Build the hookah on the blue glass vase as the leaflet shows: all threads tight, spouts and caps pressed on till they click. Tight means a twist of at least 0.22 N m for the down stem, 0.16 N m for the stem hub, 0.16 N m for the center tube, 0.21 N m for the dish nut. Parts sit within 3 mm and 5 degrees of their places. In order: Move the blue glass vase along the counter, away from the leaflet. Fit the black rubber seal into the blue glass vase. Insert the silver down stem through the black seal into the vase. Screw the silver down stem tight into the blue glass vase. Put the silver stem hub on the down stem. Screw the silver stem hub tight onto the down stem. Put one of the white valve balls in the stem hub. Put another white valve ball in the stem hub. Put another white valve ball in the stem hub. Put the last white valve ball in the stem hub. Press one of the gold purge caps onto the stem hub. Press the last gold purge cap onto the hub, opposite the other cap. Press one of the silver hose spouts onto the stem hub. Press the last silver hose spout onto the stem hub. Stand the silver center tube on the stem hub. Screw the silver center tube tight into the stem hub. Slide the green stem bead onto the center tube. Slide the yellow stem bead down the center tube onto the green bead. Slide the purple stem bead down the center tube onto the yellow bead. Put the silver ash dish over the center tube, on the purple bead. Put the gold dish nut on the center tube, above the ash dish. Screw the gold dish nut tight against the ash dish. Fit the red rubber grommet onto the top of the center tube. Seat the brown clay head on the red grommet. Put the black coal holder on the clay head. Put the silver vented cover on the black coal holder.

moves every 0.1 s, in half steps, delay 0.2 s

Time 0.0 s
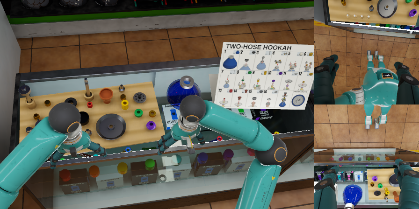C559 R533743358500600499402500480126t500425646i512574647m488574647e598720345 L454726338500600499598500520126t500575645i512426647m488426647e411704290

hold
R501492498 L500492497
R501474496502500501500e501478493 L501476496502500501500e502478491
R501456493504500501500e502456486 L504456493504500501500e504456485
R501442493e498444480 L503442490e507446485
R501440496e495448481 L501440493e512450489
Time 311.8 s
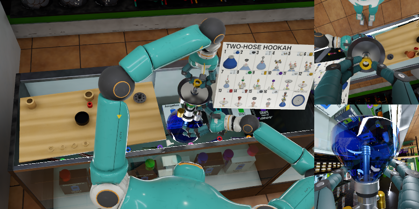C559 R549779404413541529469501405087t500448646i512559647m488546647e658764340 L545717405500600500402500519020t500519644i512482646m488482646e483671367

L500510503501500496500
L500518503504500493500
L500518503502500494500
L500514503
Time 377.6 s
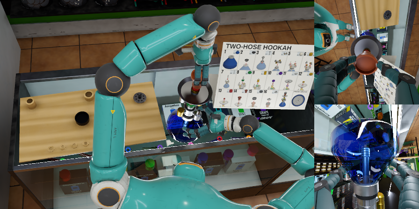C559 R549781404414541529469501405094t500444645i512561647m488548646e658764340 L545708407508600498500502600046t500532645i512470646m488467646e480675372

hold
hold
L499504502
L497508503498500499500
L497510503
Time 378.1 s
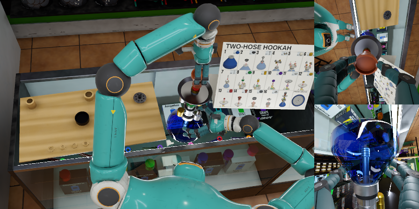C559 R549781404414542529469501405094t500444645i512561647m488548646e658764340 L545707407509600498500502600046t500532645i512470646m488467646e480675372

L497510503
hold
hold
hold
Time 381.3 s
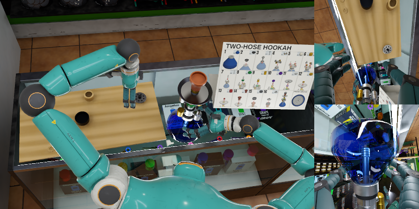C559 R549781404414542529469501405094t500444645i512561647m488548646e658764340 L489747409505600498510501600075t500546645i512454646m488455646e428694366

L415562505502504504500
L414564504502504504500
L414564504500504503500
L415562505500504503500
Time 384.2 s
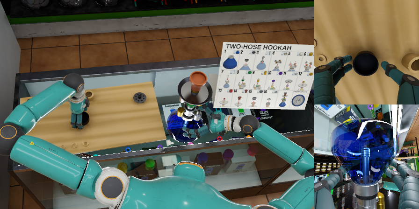C559 R549781404414542529469501405094t500444645i512561647m488548646e657764340 L440794410500600499517501599066t500542645i512459646m488459646e405718348

Lt500495500i500505500m500505500
Lt500495500i500505500m500505500
Lt500495500i500505500m500505500
Lt500495500i500505500m500505500
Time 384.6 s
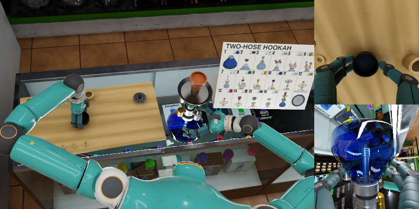C559 R549781404414542529469501405094t500444645i512561647m488548646e657764340 L440794411500600499517501599055t500537645i512464647m488464647e405718348

L500496500t500499500i500501500m500501500
L500482500t500494499i500504499m500505499
L500476500t500488497i500508498m500508498
L499484502t500486497i500510498m500510498
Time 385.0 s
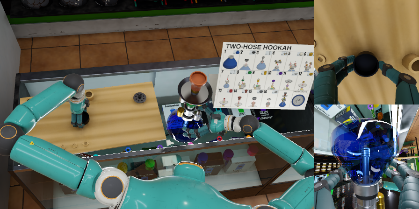C559 R549781404414542529469501405094t500444645i512561647m488548646e657764340 L440793410500600499517501599050t500534646i512467647m488466647e405718348

hold
Lt500486497i500510498m500511498
hold
L500490500
L502466501
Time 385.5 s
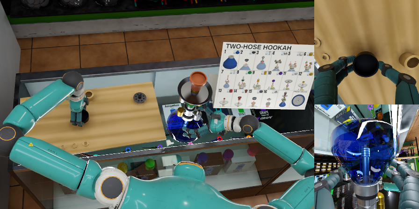C559 R549781404414542529469501405094t500444645i512561647m488548646e657764340 L440790410500600500517500599048t500532645i512468646m488467646e404718347

L512440502
L534424500500502500500
L554418498
L567420498500502500500e522470526
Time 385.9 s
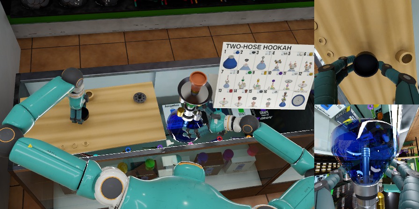C559 R549781404414542529469501405094t500444645i512561647m488548646e658764340 L441783410500600500517500599048t500532645i512468646m488467646e404717347

L574426499500502500500e527462533
L579430498500504500500e532458537
L582436498e536460541
L582436498498504499500e543454539
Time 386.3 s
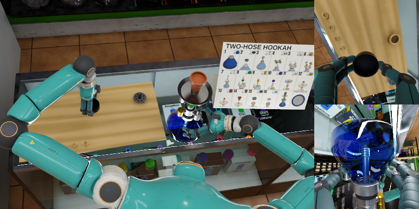C559 R549781404414542529469501405094t500444645i512561647m488548646e657764340 L455766410500600500519500598047t500532645i512468646m488467646e408711352

L585438498498506499500
L585438498500506500500
L585438498500504500500
L585438498500504500500
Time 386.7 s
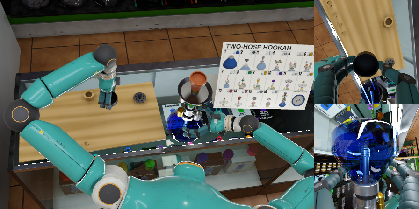C559 R549781404414542529469501405094t500444645i512561647m488548646e657764340 L473752409500600500522500598047t500532645i512468646m488467646e418701360

L585438498498504499500
L585438498498504499500e569454521
L585438498501506498500
L583438496
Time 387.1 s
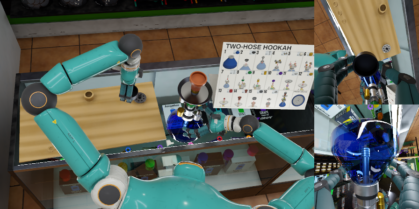C559 R549781404414542529469501405094t500444645i512561647m488548646e657764340 L491738408499600500525501597047t500532645i512468646m488467646e431692368

L582440498500504500500
L584440499500504500500
L585438498500504500500
L585438498500506500500e590470502
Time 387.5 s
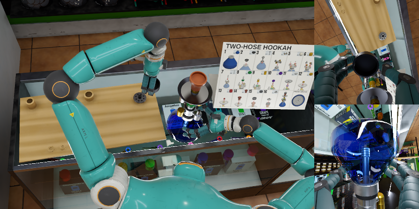C559 R549781404414542529469501405094t500444645i512561647m488548646e658764340 L510724408499600500528500596047t500532645i512468646m488467646e447683372

L585438498e595472498
L583438496501504498500e598478495
L582444498
L579454498500504500500
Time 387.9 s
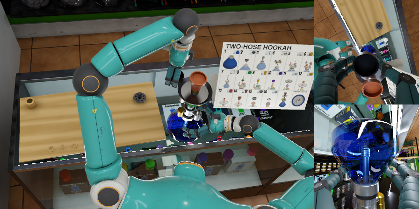C559 R549781404414542529469501405094t500444645i512561647m488548646e657764340 L529710407499600500532500595047t500532645i512468646m488467646e468676373

L567476498
L538512501
L512532502
L499522502
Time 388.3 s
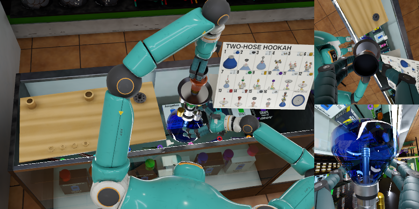C559 R549781404414542529469501405094t500444645i512561647m488548646e657764340 L546701406499600500534501594047t500532645i512468646m488467646e489675371

L499506502
hold
hold
hold
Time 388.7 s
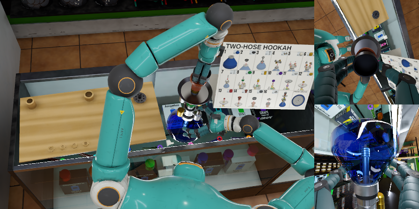C559 R549781404414542529469501405094t500444645i512561647m488548646e658764340 L547705406499600500534500594047t500532645i512468646m488467646e488676373

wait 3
L493506502498500496500
L489510504498500493500
L491508505
hold
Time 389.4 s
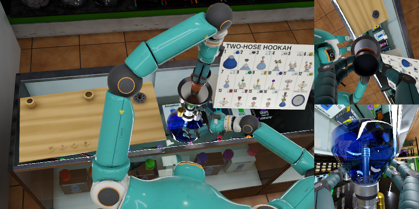C559 R549781404414542529469501405094t500444645i512561647m488548646e657764340 L547706406500600500534500594047t500532645i512468646m488467646e487676373

hold
hold
L500500500
hold
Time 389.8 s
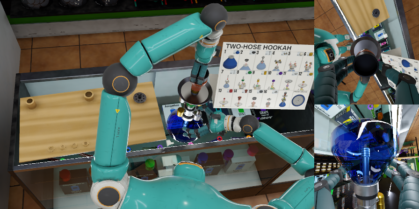C559 R549781404414542529469501405094t500444645i512561647m488549646e658764340 L546707407502600499534500594047t500532645i512468646m488467646e484676374

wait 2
L502502501
L503504500
L500506500
L499506502
L499504502
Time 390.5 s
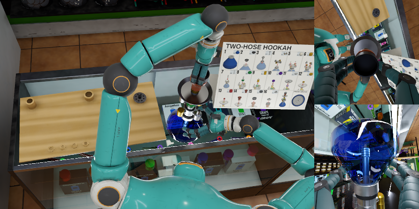C559 R549781404414542529469501405094t500444645i512561647m488549646e658764340 L547707407502600499534500594047t500532645i512468646m488467646e485676374

hold
hold
L499504502
L500508503t500490498i500508499m500509499
Lt500497500i500503500m500503500
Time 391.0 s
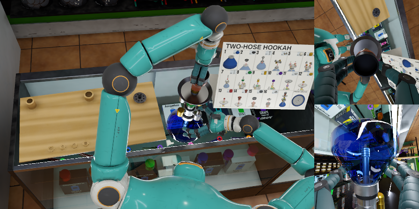C559 R549781404414542529469501405094t500444645i512561647m488549646e658764340 L546708407502600499534500594047t500532645i512468646m488467646e484676374

Lt500501500i500499500m500499500
Lt500502500i500498500m500498500
Lt500503500i500496500m500497500
Lt500504500i500496500m500496500
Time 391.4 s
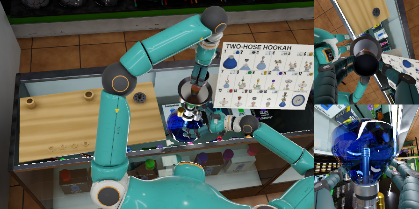C559 R549781404414542529469501405094t500444645i512561647m488548646e658764340 L547709407502600499534500594049t500534646i512467646m488467647e484677374

Lt500508500i500492500m500492500
Li500494500m500494500
hold
hold
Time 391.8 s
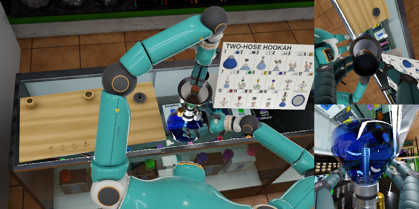C559 R549781404414542529469501405094t500444645i512561647m488549646e658764340 L547709407502600499534500594058t500538646i512463646m488462647e484677374

Lt500504501i500496501m500496501
Lt500513502i500487502m500487502
Lt500523502i500480502m500478502
Lt500528499i500472499m500477500
Lm500479498
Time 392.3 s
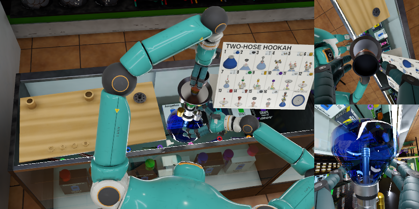C559 R549781404414542529469501405094t500444645i512561647m488549646e658764340 L547709407502600499534500594075t500547647i512455647m488454648e484677374

Li500487498
Lt500504499
hold
L499498502t500498500i500503500m500502500
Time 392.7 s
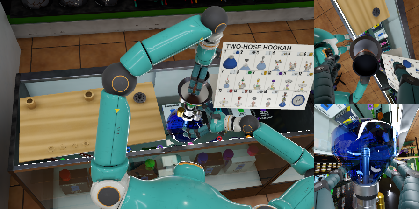C559 R549781404414542529469501405094t500444645i512561647m488549646e658764340 L547709407502600499534500594126t500573646i512428647m488428647e484677374

L497484503500502500500t500488500i500511500m500511500
L493470505500504500500t500488500i500512500m500511500
L480498515500514500500t500490499i500511499m500510499
L461546528502524501500t500493499i500511499m500509499
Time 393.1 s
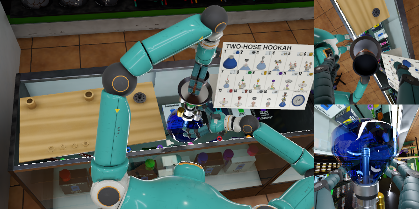C559 R549781404414542529469501405094t500444645i512561647m488549646e658764340 L546708407502600499534500594123t500571646i512431647m488430647e484676374

L449580536500534500500t500494500i500511500m500510500e433524528
L445588538500540500500t500494500i500512500m500511500
L447590539500546500500t500494500i500513497m500512500
L447590539502554501500t500493500i500512494m500511498
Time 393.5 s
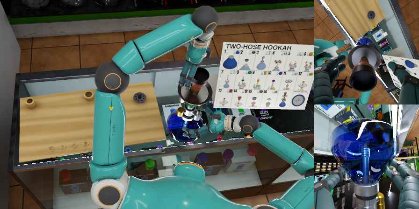C559 R549781404414542529469501405094t500444645i512561647m488549646e658764340 L539715412502600499550500587097t500559645i512445646m488444647e477679377

L447592539502560501500t500492500i500513487m500511492
L448592538502562501500t500492500i500512487m500512487
L447592539502562501500t500491496i500511490m500512486
L447590539500560500500t500491493i500511496m500511491e456546515
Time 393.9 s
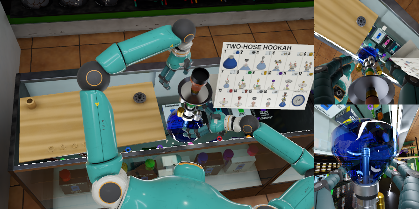C559 R549781404414542529469501405094t500444645i512561647m488548646e658764340 L528735420501600499579499561074t500551646i512462640m488458645e463689384

L445592538500560500500t500491489i500510498m500510495e460544514
L448592538502560501500t500488487i500506500m500510499
L447596539502558501500t500489490i500505499m500506499
L447588539502552501500t500491495i500505500m500505500
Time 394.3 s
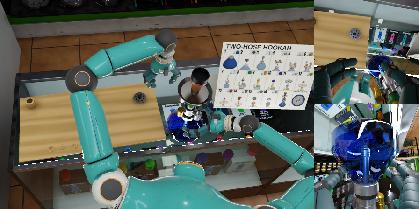C559 R549781404414542529469501405094t500444645i512561647m488548646e657764340 L516754428501600499598499519049t500539639i512475631m488472631e454699388

L445590538502546501500t500494499i500504500m500505500
L448592538501538498500t500495500m500504500
L459580531501528498500t500492500
L472564521500518500500t500496499i500501499m500500499
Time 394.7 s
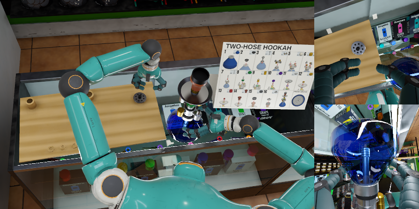C559 R549781404414542529469501405094t500444645i512561647m488548646e657764340 L505774436500600500598500480030t500528630i512481631m488479631e446710391

L487538510502510501500t500499500i500501500m500501500e497510503
L495516503t500500499
Lt500497499i500503499m500503499
Lt500499500i500499500m500500501
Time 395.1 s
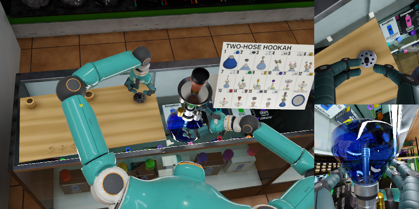C559 R549781404414542529469501405094t500444645i512561646m488549646e658764340 L499788441500600500594500465023t500522629i512482630m488482630e444717392

Lt500497500i500499500m500499500
L501514498t500499501
L504530495498498499500
L501536496
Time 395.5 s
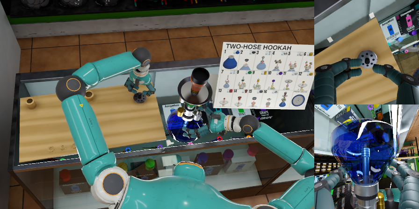C559 R549781404414542529469501405094t500444645i512561647m488549646e658764340 L498789441500600501594500465021t500521629i512483630m488483631e443717392

L498534499
L500526500
L500520500
L499512502
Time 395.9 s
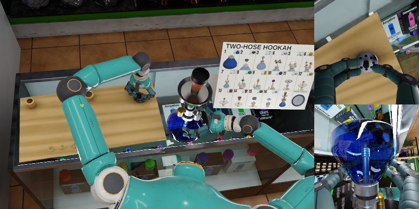C559 R549781404414542529469501405094t500444645i512561647m488549646e658764340 L499795440501600500594499466021t500520630i512482630m488482630e443720393

L499506502
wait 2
L499500502t500495500i500505500m500504500
L499498502
Lt500495500m500504500
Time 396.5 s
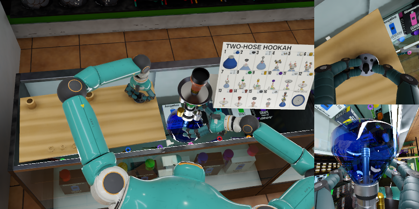C559 R549781404414542529469501405094t500444645i512561647m488549646e657764340 L499798440501600500594499466020t500520629i512482630m488482630e444721393

Lt500497500i500505500m500505500
Lt500497500i500505500
Lt500497500m500504500
Lt500497500i500505500m500505500
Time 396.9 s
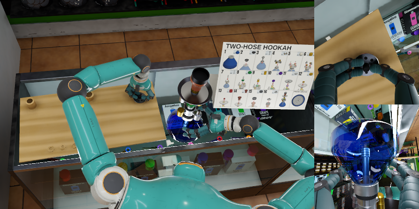C559 R549781404414542529469501405094t500444645i512561647m488549646e658764340 L499797440501600500594499466011t500514629i512487630m488486630e443721393

Lt500501500i500505500
Lt500500499i500500499m500500499
L500498500t500498498i500500499m500500499
L500486500t500495496i500501498m500501498
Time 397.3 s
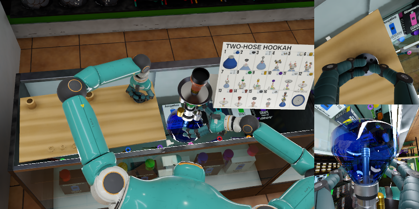C559 R549781404414542529469501405094t500444645i512561647m488549646e658764340 L499797440501600500594499466004t500513630i512492631m488490631e443721393

L500474500t500495497m500503498
L499480502t500495498i500504498
Lt500497499
Lt500497499m500504499
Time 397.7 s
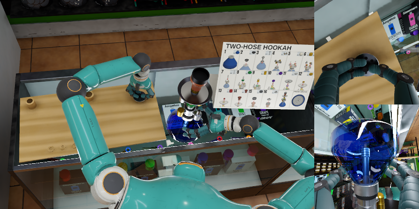C559 R549781404414542529469501405094t500444645i512561647m488549646e658764340 L499794440501600500594499466003t500511628i512492630m488490630e443719393

hold
L500496500
L500472500t500496499
L500442500
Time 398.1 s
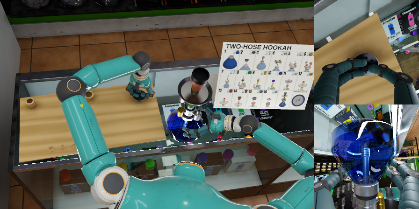C559 R549781404414542529469501405094t500444645i512561647m488549646e658764340 L499793440501600500594499466002t500511628i512492630m488491630e443719393

L500416503
L499402502e507460488
L500394500e511454486
L500392500
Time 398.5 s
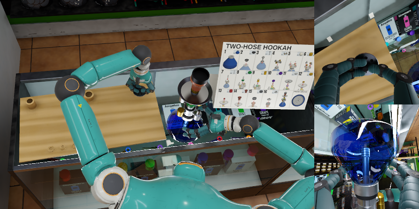C559 R549781404414542529469501405094t500444645i512561647m488549646e658764340 L499782440501600500594499465002t500511629i512492630m488491630e443715391

L500396500499500502500
L499396502
L499396502
L500394500
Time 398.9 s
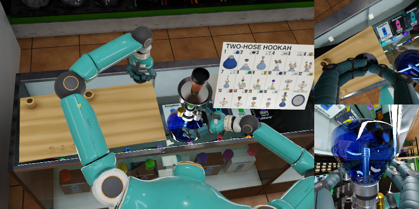C559 R549781404414542529469501405094t500444645i512561647m488549646e657764340 L499759440501600500594500466002t500511629i512492630m488491630e445706388

L500394500
L500394500e542458490
L500396500e551448485
L507398495e559444479
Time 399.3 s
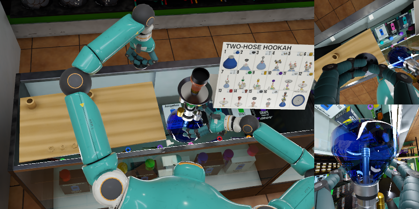C559 R549781404414542529469501405094t500444645i512561647m488549646e657764340 L499736440500600500594500465002t500511629i512492630m488491630e451699387

L525408482e563446477
L547422469e564450476
L567446457e552462475
L579466446e539470478
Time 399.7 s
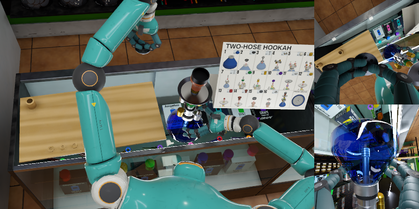C559 R549781404414542529469501405094t500444645i512561646m488549646e657764340 L501714438501600500594499465002t500511629i512492630m488491630e463687383

L585482441e534476481
L587490439
L587494439i500505498m500504498
L587492439
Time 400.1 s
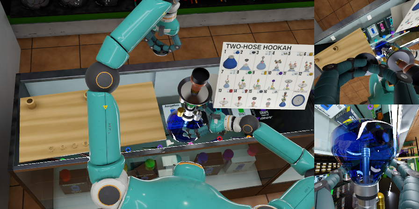C559 R549781404414542529469501405094t500444645i512561646m488549646e657764340 L518705427500600500594500465002t500511629i512492630m488491630e473680378

L587490442
L583490444
L567496454
L545504467e526492488
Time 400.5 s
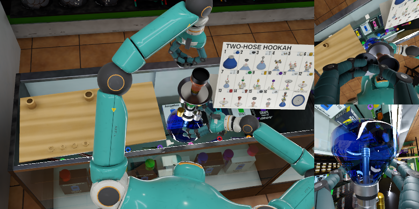C559 R549781404414542529469501405094t500444645i512561646m488549646e657764340 L537703413500600500594500466001t500511629i512492630m488491630e482677374

L523504485e509496489
L505502497
hold
hold
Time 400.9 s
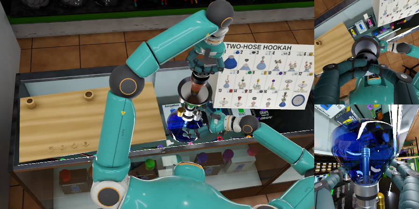C559 R549781404414541529469501405094t500443645i512561646m488549646e658764340 L547703406500600500594500466001t500511629i512492630m488491630e489675372

hold
hold
L500512503502500501500
L500520503503500503500
L499516502502500504500
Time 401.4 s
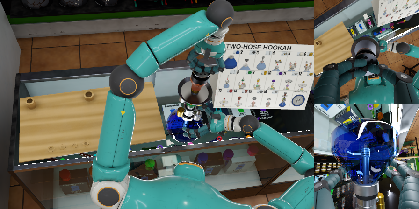C559 R549781404414542528469501405094t500444645i512561646m488549646e658764340 L547703406500600500594500466001t500511629i512492630m488491630e489675372

hold
hold
hold
L500502503
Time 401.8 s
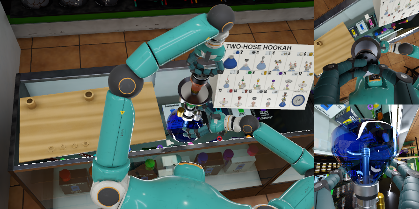C559 R549781404414542528469501405094t500444645i512561646m488549646e658764340 L547705406498600501594502465001t500511629i512492630m488491630e488675372

L502506501
L500506500
L499506502
hold
hold
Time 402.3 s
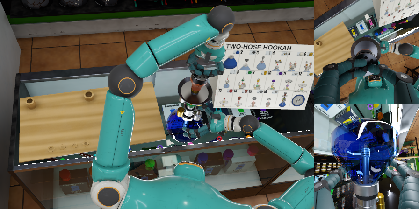C559 R549781404414542528469501405094t500444645i512561646m488549646e658764340 L548706406498600501594502466001t500511629i512492630m488491630e488675372

hold
L497502500
L494504501
L494506501
Lt500495497i500504498
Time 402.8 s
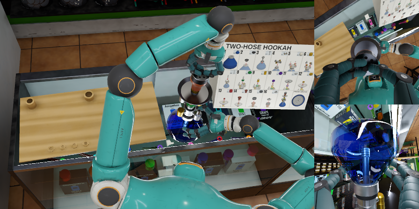C559 R549781404414542528469501405094t500444645i512561646m488549646e658764340 L547707406498600501594502465001t500511629i512492630m488491630e488676372

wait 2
Lt500498499i500502499m500502499
L499498502t500500501i500501500m500501500
Lt500502500i500499500m500498500
Lt500503500i500497500m500497500
